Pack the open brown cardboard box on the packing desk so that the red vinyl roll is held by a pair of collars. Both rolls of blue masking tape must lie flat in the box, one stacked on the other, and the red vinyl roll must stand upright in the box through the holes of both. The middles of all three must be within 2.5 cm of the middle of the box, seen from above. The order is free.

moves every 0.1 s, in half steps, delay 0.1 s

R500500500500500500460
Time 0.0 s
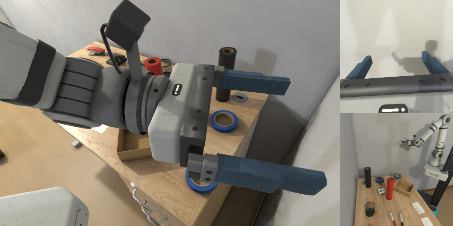C545 R526540282597508478478495402110e426464253

R498512506500500500460
R495530518500498502460
R491558535499494510460
R488580545499490518460
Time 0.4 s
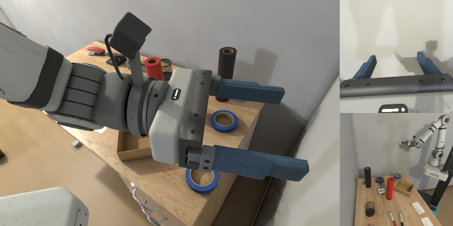C545 R525544284597509479479495402085e428465255

R484596553500488524460
R484602555500486528462
R483602558498484530500
R483600558499482532500
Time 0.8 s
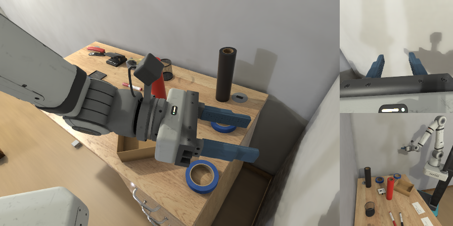C545 R522564295596525487489492401049e434468265

R481600558501482532500
R483602558501482532500
R480602556499482532500
R480602556499482532500
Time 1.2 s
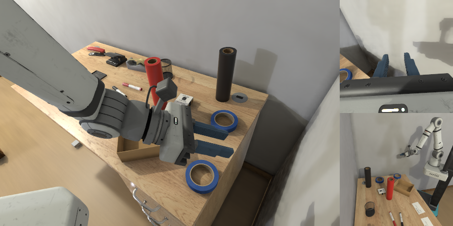C545 R518585307589546498503490401034e441473275

R478600556501482532500
R478602556501482532500
R478600556501482532500
R478600554499482532500
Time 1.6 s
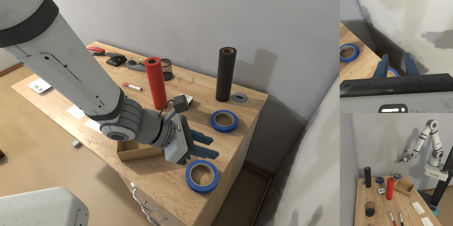C545 R513606318576564508517492402034e448480286

R478600554501482532500
R478600554501484532500
R480598552500484530500
R480596550500486526500
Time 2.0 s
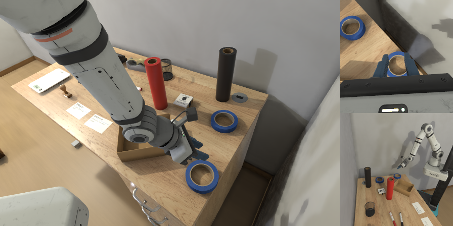C545 R509627329558580515530496405034e456490296

R483582541499490518500
R488562529501494510500
R493536517
hold
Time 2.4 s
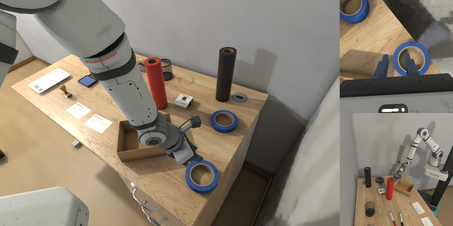C545 R506642337548586518536500407034e462501305

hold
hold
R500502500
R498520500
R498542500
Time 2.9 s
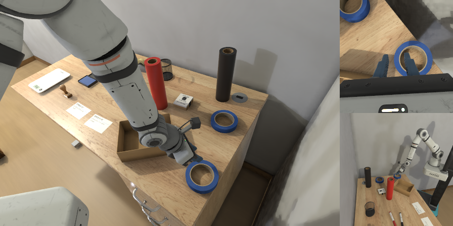C545 R505643337548586519536500407034e462503306

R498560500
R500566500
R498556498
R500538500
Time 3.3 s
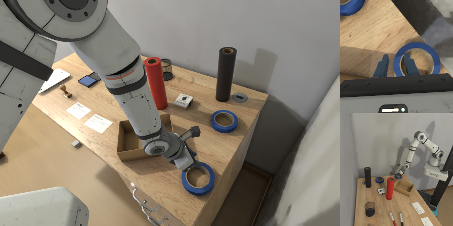C545 R505654337548586519536500407034e466512311

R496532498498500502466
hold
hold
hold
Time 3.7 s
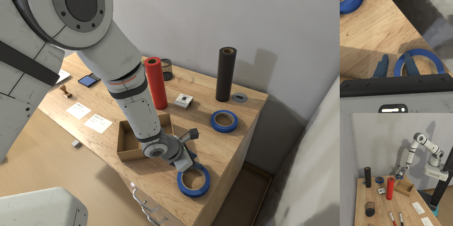C545 R505655338551584518536498407034e466515313

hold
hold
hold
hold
